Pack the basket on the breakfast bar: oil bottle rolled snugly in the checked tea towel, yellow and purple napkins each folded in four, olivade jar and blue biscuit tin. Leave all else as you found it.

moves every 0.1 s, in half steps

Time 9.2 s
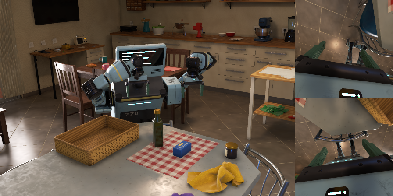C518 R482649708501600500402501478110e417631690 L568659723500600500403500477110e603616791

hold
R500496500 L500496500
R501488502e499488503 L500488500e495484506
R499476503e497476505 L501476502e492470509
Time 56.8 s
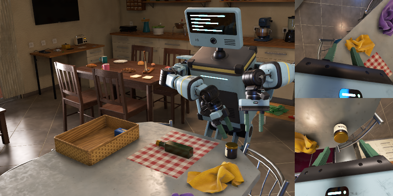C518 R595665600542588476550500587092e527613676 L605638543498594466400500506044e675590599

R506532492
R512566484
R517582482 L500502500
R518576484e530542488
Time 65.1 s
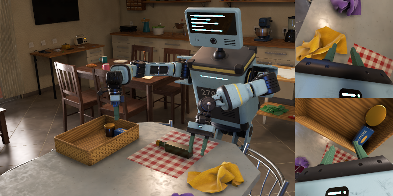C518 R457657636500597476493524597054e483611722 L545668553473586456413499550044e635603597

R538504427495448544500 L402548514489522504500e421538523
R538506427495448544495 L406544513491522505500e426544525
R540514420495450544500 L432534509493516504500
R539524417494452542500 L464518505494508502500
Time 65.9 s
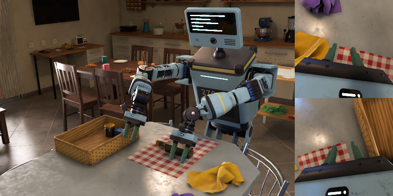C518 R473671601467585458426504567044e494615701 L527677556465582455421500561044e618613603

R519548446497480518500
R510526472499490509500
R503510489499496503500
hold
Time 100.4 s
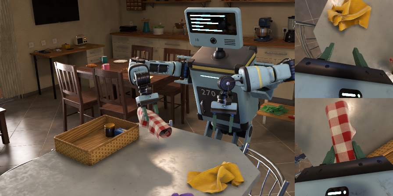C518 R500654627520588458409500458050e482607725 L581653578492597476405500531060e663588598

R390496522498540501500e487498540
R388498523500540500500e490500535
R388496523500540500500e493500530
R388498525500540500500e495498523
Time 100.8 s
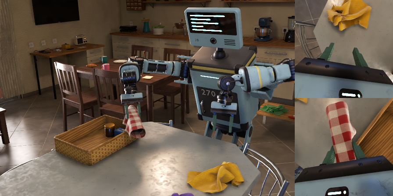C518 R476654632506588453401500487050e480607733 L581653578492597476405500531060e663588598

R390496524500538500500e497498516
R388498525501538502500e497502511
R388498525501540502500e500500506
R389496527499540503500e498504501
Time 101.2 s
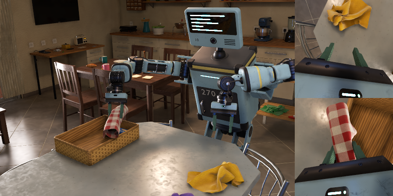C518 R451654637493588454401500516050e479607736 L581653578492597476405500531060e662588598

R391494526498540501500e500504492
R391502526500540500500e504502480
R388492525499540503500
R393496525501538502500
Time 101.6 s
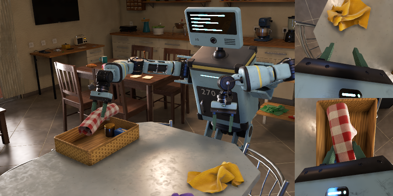C518 R427654643479588458411500545050e480608732 L581653578492597476405500531060e663588598

R405512524501536502500
R414516519499532503500
R440520515501522502500
R475522506
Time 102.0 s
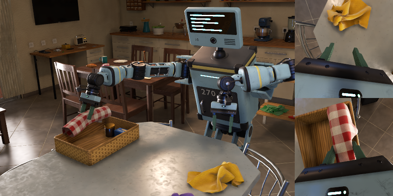C518 R411658647472589463421500562050e483613720 L581653578492597476405500531060e662588598

R496516501
R502506499498500501500
hold
hold
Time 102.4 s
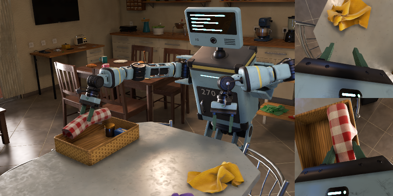C518 R411660647471588463421500562050e483614720 L581653578492597476405500531060e662588598

hold
hold
hold
hold
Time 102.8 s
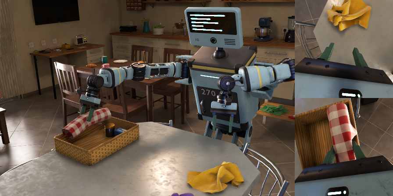C518 R411660647471588463421500562050e483614720 L581653578492597476405500531060e662588598

hold
hold
hold
hold
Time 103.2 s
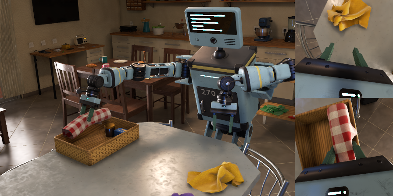C518 R411660647471588463421500562050e483614720 L581653578492597476405500531060e662588598

hold
hold
R501538502
R501578502
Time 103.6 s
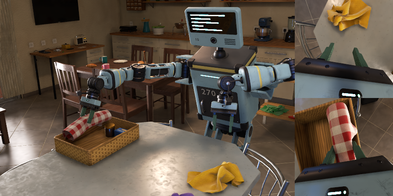C518 R411666647471588463421500562050e483616720 L581653578492597476405500531060e662588598

R499598503
R499584498
R502562499e502528493
R502538499501500502515e503514495
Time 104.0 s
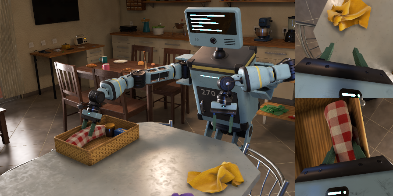C518 R411683647471588463422500562050e483625719 L581653578492597476405500531060e662588598

R501516502500500500514
R501508502
hold
hold
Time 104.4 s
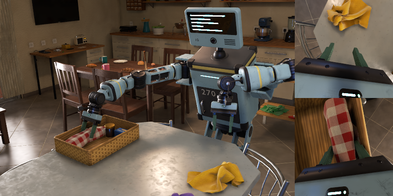C518 R411684647471588463421501562064e483626718 L581653578492597476405500531060e662588598

hold
hold
R504456507 L465522484498520501495
R510412512 L431546467498540501489
R512394513498498501500 L417556463498548501500e433540486
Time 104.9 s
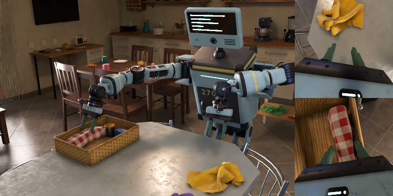C518 R412672649471588463421500562064e481620724 L572660574488597477412500548049e657592597

R520402510498496501503 L417554463499548503494e432540492
R537404503493488498500 L419554463499548503500e431548494
R556412493487480498494 L419554463499548503495e428556497
R575426485482474497500e491470566 L417556463497548503500e423560503
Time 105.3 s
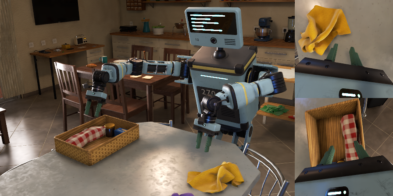C518 R422653648476585454415505553061e479610736 L555672566480597483435500576038e641602596

R586438479478468496500e494482561 L422552466497546503500e425560509
R591438476475464495500 L442534474499534503500e439544513
R593442475475464495500 L468522485499520503500
R595440474475464495500 L486506494
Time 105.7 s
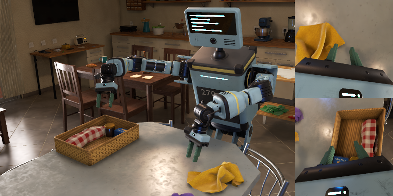C518 R442639644492576435405514528061e477608748 L544679562476596488453499588038e629612598

R597442476475464495496 L497500499498502501503
R597442476475464495500e500500521
R595442476475464495500 L499500498500500500495
R595440476475464495500 L497500499
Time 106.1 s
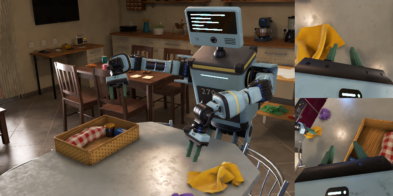C518 R463626639513563423402518499057e477608753 L544678561476596487453500588036e628612598

R594448479477464495500
R594438479475464495500
R595440481476464497497e499506490
R597440482476464497500e500502485
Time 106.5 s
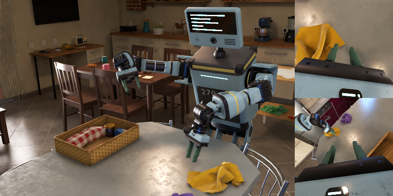C518 R483614634535549420406518470054e477610751 L544679562476596488453500588036e628612598

R597440482475464495500e499508477
R595436483474464496500e501506468
R593444483475464495497e502506460
R593440483475464495500
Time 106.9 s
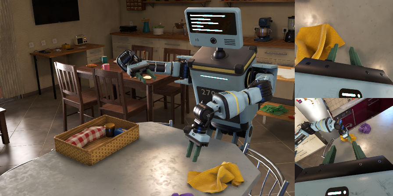C518 R504600631557533425419512443051e477611745 L544678562476596487453500588036e628612598

R594444485476466497500
R594442485476466497500
R590442486478466496500e513520433
R564460490484474497500e512520444
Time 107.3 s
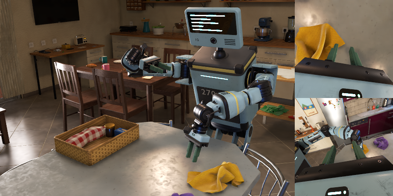C518 R524588628575520437436502423051e479613732 L544679562476596487453500588036e628612598

R534480496491486499503e507516470
R513490500
R503496501497498499496
hold
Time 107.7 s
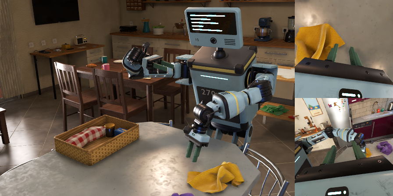C518 R526586628578517440439500421050e480615728 L544679562476596487453500588036e628612598

hold
hold
hold
L495534497497500499500
L489566493
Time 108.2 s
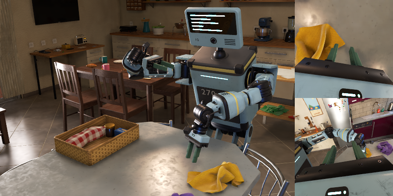C518 R526586628578517440439500421050e480615728 L544681561476596487453501588036e627614598

L489572493497500499500
L491552492
L497538497497500499500
L500528500
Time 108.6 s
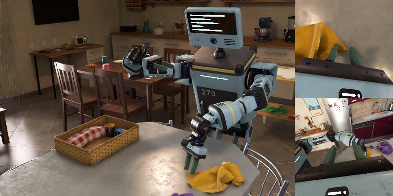C518 R526587628578517440439500421050e480615728 L542694560477596486454502589036e623622600

L500516500
hold
hold
L501506502500500500491
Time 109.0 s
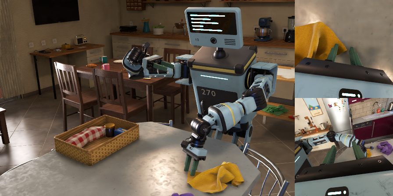C518 R526586628578517440439500421050e480615728 L542695560477596485453503588036e623623600

L503506501500500500482
L503506503
L503506503502500499491
L503506503
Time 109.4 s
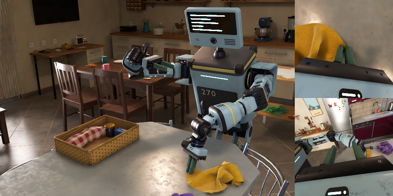C518 R526587628578517440439500421050e480615728 L542695560477596484453503588008e623622599

L503506503502500499497
hold
L505506503502500499505
L505506503502500499495
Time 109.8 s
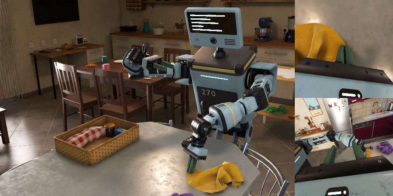C518 R526587628578517440439500421050e480615728 L543695561477596485453503588004e624622599

hold
hold
hold
L500504500
L500496500
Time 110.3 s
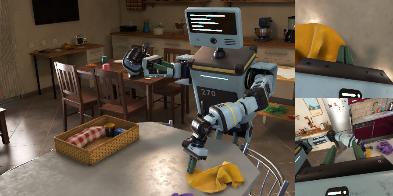C518 R526587628578517440439500421050e480615728 L543695561477596485453502588002e624622599

L503488501e502484499
L500488500
L500494500
hold
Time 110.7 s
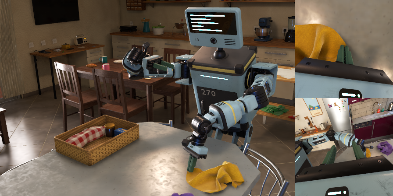C518 R526586628578517440439500421050e480615728 L543693561477596485453502588002e624620599

hold
R506500505500512500500 L500456513497508499500
R510500512500522500500 L500412527496518499500
R509496514500516500500 L501390535494522500500
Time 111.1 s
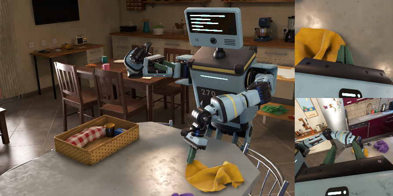C518 R527586629572517433432500427050e479615732 L543681564476596485461505592002e627614598

L503398535495524497500e521438500
L499398532495524497500e514438504
L498398532495522497500e515444508
L498396534493522498500e509448510
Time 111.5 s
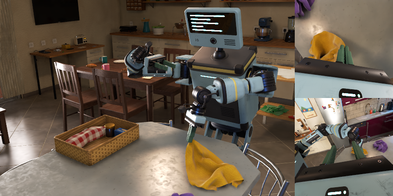C518 R527586629571517432431500427050e479614733 L543658571475595485477510597002e632601599

L500398540493524498500e508448512
L499402544495524497500e507448515
L499404544495526497500
L499406549494526495500
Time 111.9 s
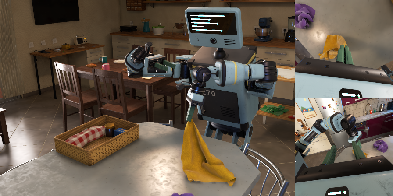C518 R527587629571517432431500427050e479614733 L543637581474595485496514599002e634591601

L500404552493526498500
L500408559493528498500e501454523
R500502500 L500410559493528498500e500454525
L498410561492528496500e494456529
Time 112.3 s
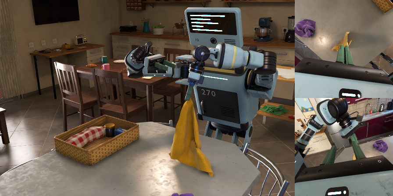C518 R528586629572517432431500427050e479614733 L542616593472595485517520597002e634581606

L499412563492528496500e491458530
L499414563493528498500e489462531
L498412561493528498500e488462535
L498412561493528498500e485462538
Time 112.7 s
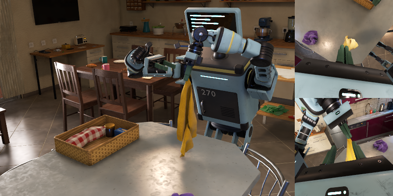C518 R528587629572517432431500427050e479615733 L542597607471595486537524590002e632572613

L498416561493528498500
L499440544495520497500
L501468523497510499500
L500488508498504501500
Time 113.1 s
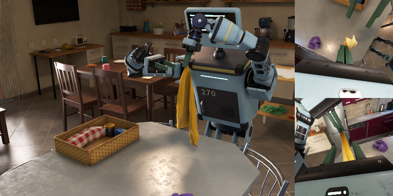C518 R527587629572517432431500427050e479614733 L542586615470595487548526584002e629566620

hold
hold
hold
hold
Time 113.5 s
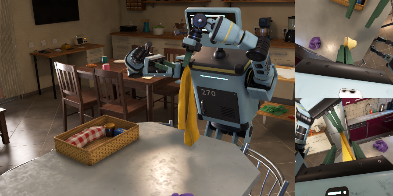C518 R528586629571517432431500427050e479614733 L542586615470594487548527583002e629566620

hold
hold
hold
hold
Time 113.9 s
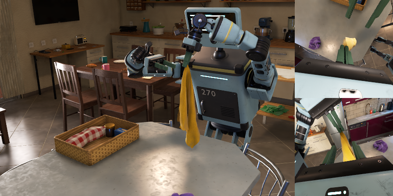C518 R528587629571517432431500427050e479614733 L542586615470594487548527583002e629566620

hold
hold
hold
hold
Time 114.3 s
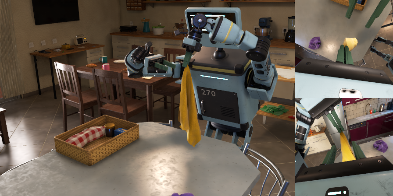C518 R528587629571517432431500427050e479614733 L542586615470595487548527583002e629566620

hold
hold
hold
hold
